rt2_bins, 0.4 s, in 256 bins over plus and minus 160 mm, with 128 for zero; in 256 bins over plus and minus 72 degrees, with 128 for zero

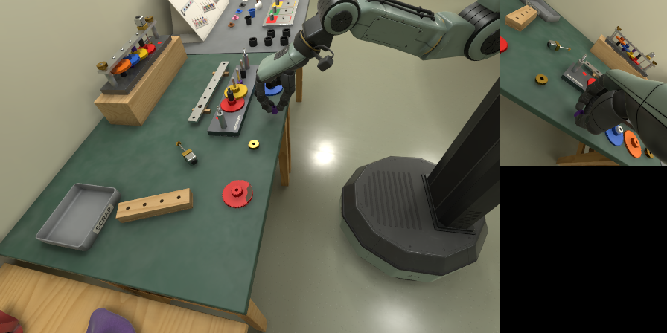R 556 118 865, 6 0 -100, 100 -2 6, 8, tips 20 44 148, 31 71 149, 8 70 150, -13 51 68. Base. Camera 448 664 1310, 24 -58 -78, -97 -20 -15

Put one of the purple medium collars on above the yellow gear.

0 138 118 154 128 128 128 255 128 128 128 128 128 128 128 128 128 128 128 128 128 128 128
